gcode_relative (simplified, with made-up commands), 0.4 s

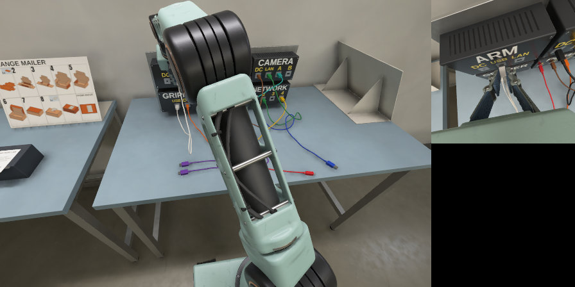R 741 183 215, 58 0 -81, 1 -100 0, 16. Base. Head -8 45. Camera -1 124 558, 70 -10 -71, -14 -99 0

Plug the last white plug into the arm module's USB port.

G91 G1 X5.2 Y0.1 Z0.6 A0.0 B0.0 C0.0 S0.0
